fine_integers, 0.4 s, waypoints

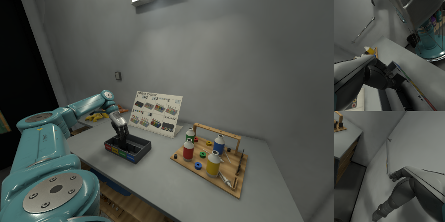R 333 -413 311, 0 0 -100, 100 0 0, 96, tips 15 -12 123, 21 106 124, 4 106 125. L 272 637 109, 1 0 -100, -41 91 0, 0, tips 16 -40 124, 21 -55 125, 4 -54 125. Base. Head 55 21. Camera 178 76 452, 53 77 -35, 82 -57 0
33255,-41292,31130,22190,22205,-21,9600,1503,-1196,12310,2122,10566,12424,404,10620,12530,27185,63688,10874,-6513,30628,43,0,1557,-4040,12445,2090,-5457,12504,412,-5385,12518,0,0,0,9653,3620

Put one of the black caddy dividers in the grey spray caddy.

33281,-41265,31111,22190,22205,-22,9600,1501,-1189,12311,2123,10560,12426,403,10614,12531,27217,63685,8399,-6510,30620,47,0,1622,-4790,12195,2042,-5041,12362,431,-5055,12364,0,2,0,9627,3625
